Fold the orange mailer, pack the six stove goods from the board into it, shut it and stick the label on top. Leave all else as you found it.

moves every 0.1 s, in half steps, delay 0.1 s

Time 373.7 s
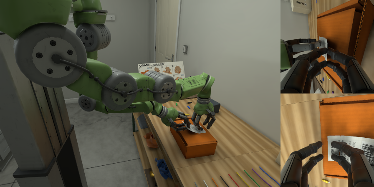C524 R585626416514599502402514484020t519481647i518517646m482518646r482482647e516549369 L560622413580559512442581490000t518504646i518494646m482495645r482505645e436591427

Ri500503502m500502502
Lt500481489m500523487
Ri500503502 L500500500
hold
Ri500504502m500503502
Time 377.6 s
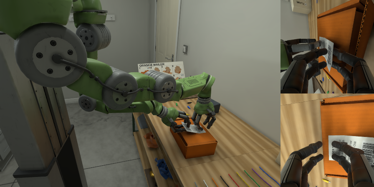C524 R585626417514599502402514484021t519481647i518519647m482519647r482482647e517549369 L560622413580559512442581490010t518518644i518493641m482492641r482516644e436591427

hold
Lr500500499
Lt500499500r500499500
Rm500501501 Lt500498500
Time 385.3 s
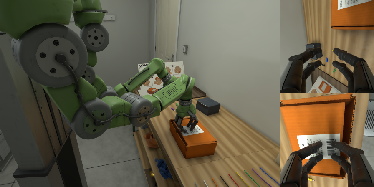C524 R561627413514599502402514484020t519481647i518518646m482518646r482482647e497566360 L563602458562578509423563488027t518522646i518478646m482478646r482522646e460585425

R498444496t500489500i500515501m500515501r500489500 Lt500512500i500488500m500489500r500512500
R504424483501500498500t500484500i500518500m500518500r500484500 Lt500516500i500483500m500484500r500516500
R509430460499500497500t500482500i500518500m500518500r500482500 Lt500518500i500482500m500482500r500518500
R519448434500500496500t500482500i500517500m500517500r500481500 Lt500515500i500484500m500483500r500516500
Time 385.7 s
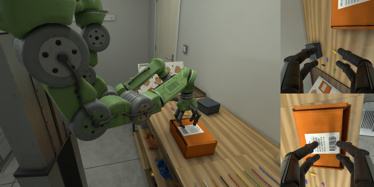C524 R563615410515599502402515484053t519466647i518535647m482535647r482467647e496563358 L564602459562578509423563488058t518538647i518463647m482464647r482536647e460586425

R526464412502500494500t500487500i500513500m500513500r500485500 Li500489500m500489500
R530474401502500494500
R535474401499500494500
R535474401499500494500
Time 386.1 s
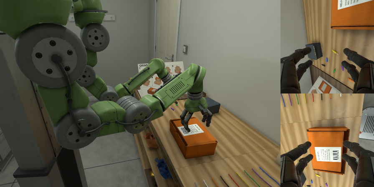C524 R569608391519598504403519484078t519453647i518547647m482547647r482453647e494565348 L563602458562578509423563488078t518547647i518453647m482453647r482547647e460585425

R536472400500500493500
R536472400500500493500
R533472407500500493500
R519484441
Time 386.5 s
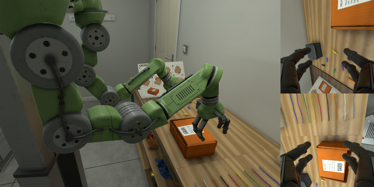C524 R576603371524597504404524484078t519453647i518548647m482547647r482453647e494566340 L563602459562578509423563488078t518547647i518453647m482453647r482547647e460585425

hold
R499500497
hold
hold
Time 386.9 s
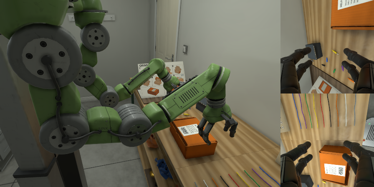C524 R578602368524597504404525484078t519453647i518548647m482547647r482453647e495566339 L563602459562578509423563488078t518547647i518453647m482453647r482547647e460585425

hold
hold
R498500499 L497498498
L497498498
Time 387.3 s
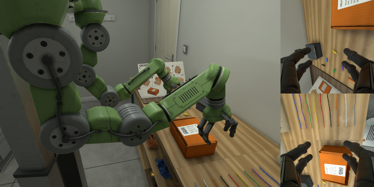C524 R578602368524597504404525484078t519453647i518548647m482547647r482453647e495566339 L563602458562578509423563488078t518547647i518453647m482453647r482547647e459585425

hold
hold
hold
hold
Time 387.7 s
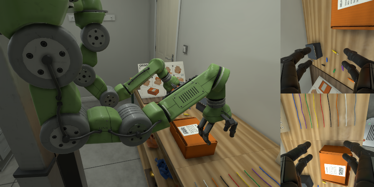C524 R578602369524597504404525484078t519453647i518548647m482547647r482453647e495566339 L563602458562578509423563488078t518547647i518453647m482453647r482547647e459585425

hold
hold
hold
hold
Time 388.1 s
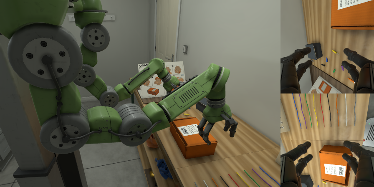C524 R578602368524597504404525484078t519453647i518548647m482547647r482453647e495566339 L563602458562578509423563488078t518547647i518453647m482453647r482547647e459585425

done
